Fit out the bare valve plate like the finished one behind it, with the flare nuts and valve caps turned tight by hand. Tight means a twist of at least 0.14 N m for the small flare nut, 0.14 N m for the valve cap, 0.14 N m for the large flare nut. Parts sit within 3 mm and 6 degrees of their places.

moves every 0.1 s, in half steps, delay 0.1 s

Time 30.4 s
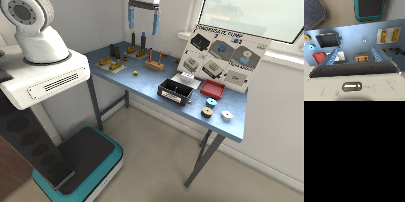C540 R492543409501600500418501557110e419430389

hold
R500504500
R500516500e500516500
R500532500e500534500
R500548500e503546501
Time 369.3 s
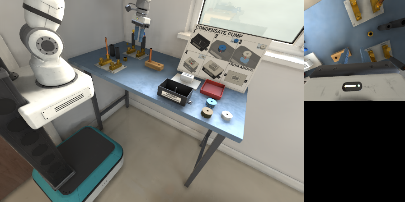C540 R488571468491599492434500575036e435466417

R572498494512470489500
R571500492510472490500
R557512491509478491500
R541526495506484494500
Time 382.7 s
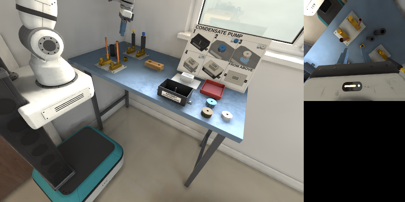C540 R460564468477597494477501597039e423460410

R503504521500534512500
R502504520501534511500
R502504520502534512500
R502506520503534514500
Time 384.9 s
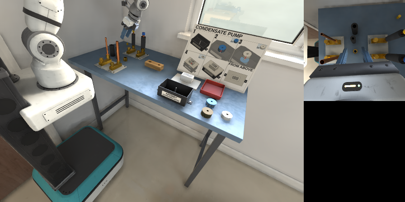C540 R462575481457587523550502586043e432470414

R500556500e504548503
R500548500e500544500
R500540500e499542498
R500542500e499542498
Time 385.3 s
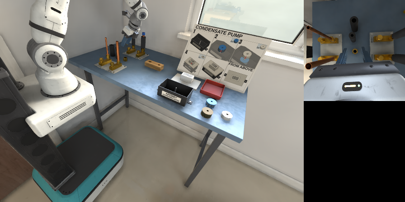C540 R462585481456587523550502586043e433480414

R500544500e499542498
R500542500e499542498
R500540500e499542498
R500536500e496542497
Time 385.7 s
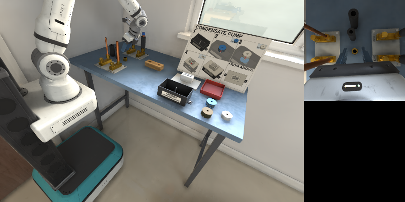C540 R462594481457587524550502586043e432488414

R500528500e494538494
hold
hold
R500500500
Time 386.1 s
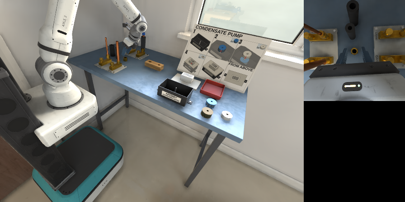C540 R462598481457587524550502586043e432493414

hold
hold
R500508500500500500497
R502518499
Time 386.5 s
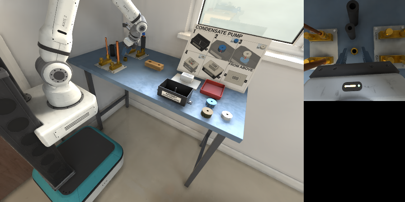C540 R462599481457587524550502586040e432493414

R501526497
R500528496
R498528497
R499526498
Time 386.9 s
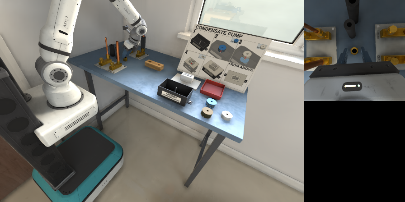C540 R462604480456587524550502586040e434495416

R500522500500500500503
R498516501
R498510501
R500506500500500500497
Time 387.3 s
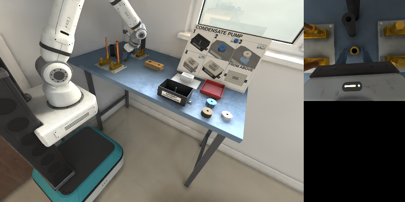C540 R462608480456587523550502587043e436496417

R502504499
R500502500500500500497
hold
hold
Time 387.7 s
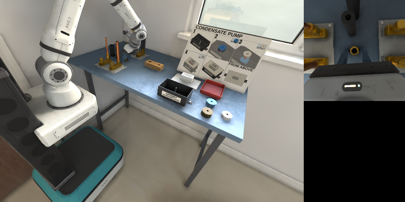C540 R462609480456587523550502587038e436496418

hold
hold
hold
R500500500500500500497
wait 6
R500500500500500500497
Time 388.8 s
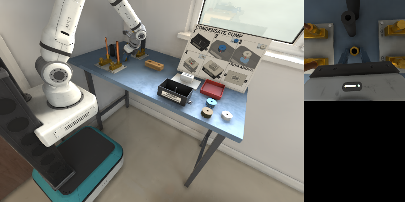C540 R462609480456587523550502587035e436496418

hold
R500500500500500500497
hold
R500498500500500500497
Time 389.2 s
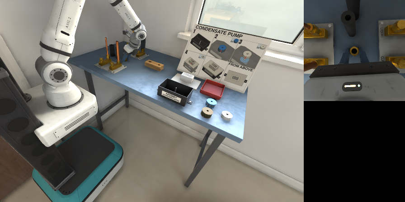C540 R462609480456587523550502587029e436496418

hold
R500500500502500499497
hold
hold
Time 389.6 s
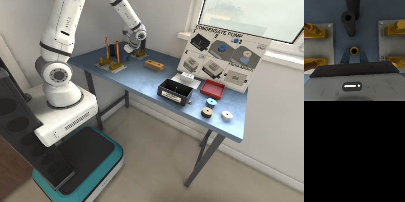C540 R462609480457587524550501587026e436496417

R499500498498500501497
hold
R500498500
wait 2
R500500500
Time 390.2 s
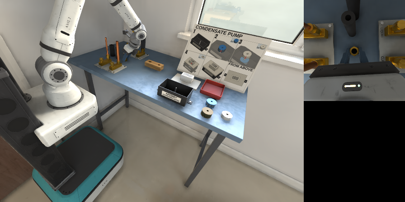C540 R462609480456587523550502587026e436496418

hold
R500498500
R502482499
R503464501
R501446502500498500500
R498436501500496500500
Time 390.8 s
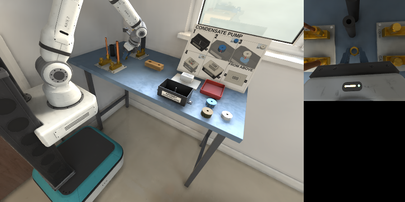C540 R462601480456587523549502587026e433494415

R498430501500496500500
R500430500500494500500
R501440497500486500500
R501452497500476500500
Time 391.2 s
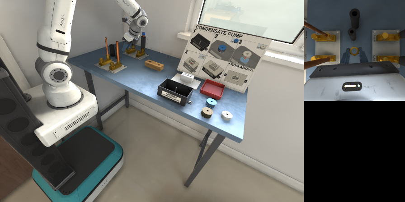C540 R462587480455587520543502590026e429492411

R500460496500468500500
R499462494498466501500
R499462494498466501500
R500464496500466500500
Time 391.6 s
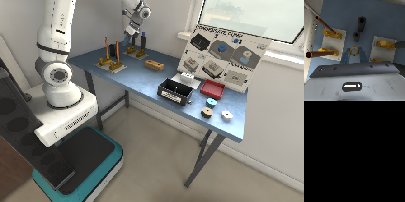C540 R462580479452587510523502597026e429492413

R500464496500464500500
R501464493500464500500
R501464493500466500500
R501464493499466503500
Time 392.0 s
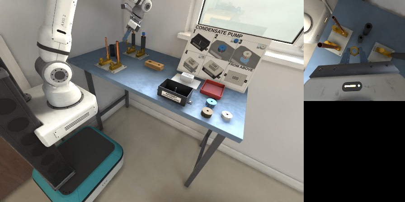C540 R462573478451587498498502600026e429493415

R501464490498466501500
R500470488500466500500
R497474486500466500500
R497478486500464500500
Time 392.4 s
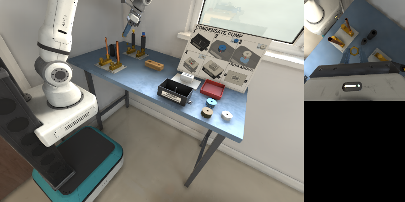C540 R461567476453587486474502597026e429493416

R499484487500464500500
R498488485500466500500
R496488484498466501500
R496488484498466501500
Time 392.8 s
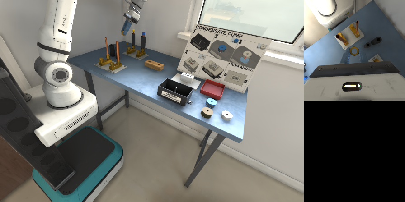C540 R461564473458587474451502587026e428493417

R495488482500466500500
R495488482500466500500
R495490482500466500500
R496492481500466500500
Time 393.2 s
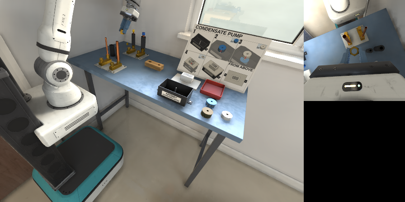C540 R460561469465587465431502573026e425492417

R495494480500464500500
R494492478500464500500
R495494480500466500500
R495494480500466500500
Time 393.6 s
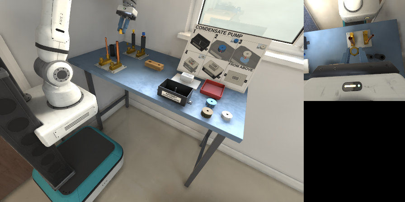C540 R459560465475587458415502553026e422491415

R493496479498466501500
R492494477497466499500
R492496473499466498500
R491500471500466500500
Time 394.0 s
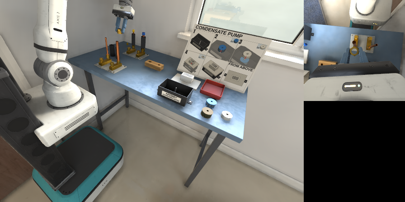C540 R457559459488587452404503528026e417489411

R491502468500464500500
R491504471500466500500
R489510476500472500500
R491518484500478500500
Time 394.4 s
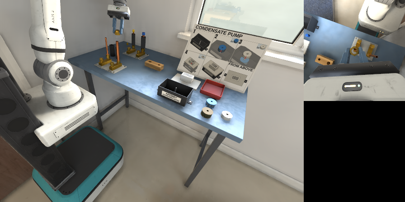C540 R455561454498587450400502508026e412486405

R494522494500486500500
R496520497
R500514500
hold
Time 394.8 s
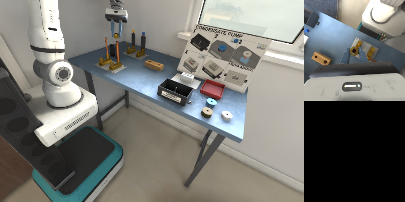C540 R454565453501587450400502502026e411486405

R502502499
hold
R500500500
hold
R500500500
R501502497
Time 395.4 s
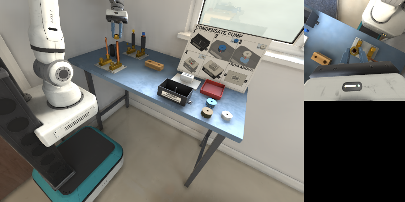C540 R454565453501587450400502502026e412486405

R501506497
R501506497
R502506499
R502506499
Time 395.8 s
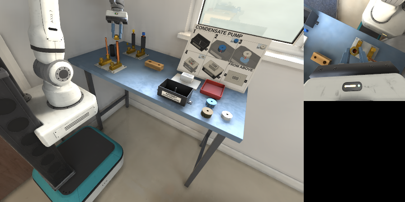C540 R454566453501587450400502502026e412486405

R500508500
R500508500
R500508500
R500508500
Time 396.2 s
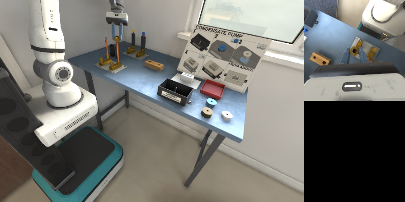C540 R455568453501587450400502502026e412486405

R500508500
R500508500
R500508500
R500508500
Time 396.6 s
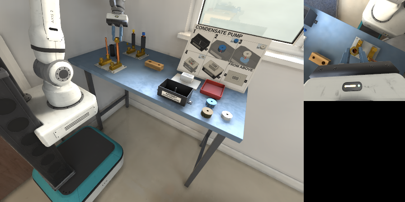C540 R455570453501587450400502502026e412486406

R500508500
hold
hold
hold
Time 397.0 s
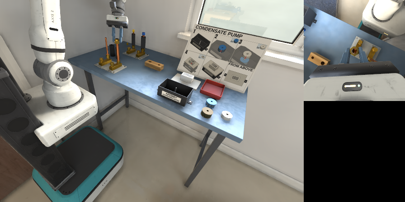C540 R455571453501587450400502502026e412487406

hold
R500500500
hold
R500502500
R500504500
hold
R499502498
R499502498
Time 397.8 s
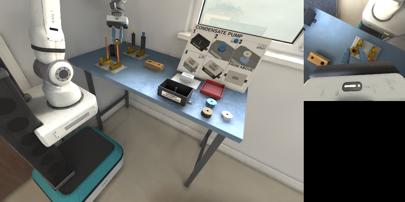C540 R455572453501587450400502502026e413487406

R500504500
hold
R500502500
hold
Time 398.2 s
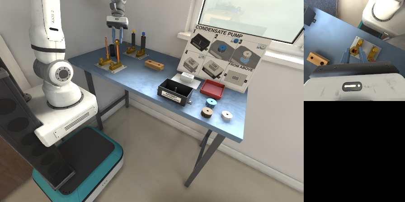C540 R455572453501587450400502502026e413487407

hold
R502502499
R502504499
hold
R500502500
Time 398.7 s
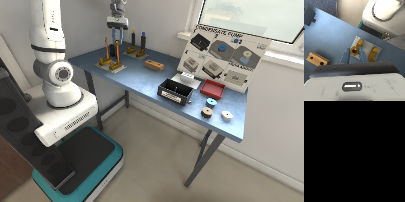C540 R455573453501587450400502502026e413487407

R500502500
R500504500
R500504500
hold
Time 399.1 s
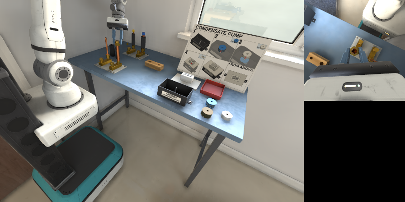C540 R455574453501587450400502502026e413487407

R500502500
hold
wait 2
R499502498
R499506498
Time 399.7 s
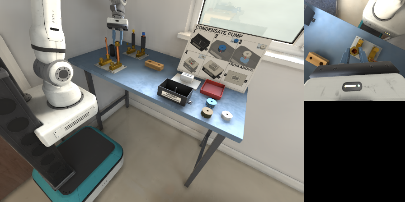C540 R455574453501587450400502502026e413487407

R500510500
R500512500
R500512500
R499510498
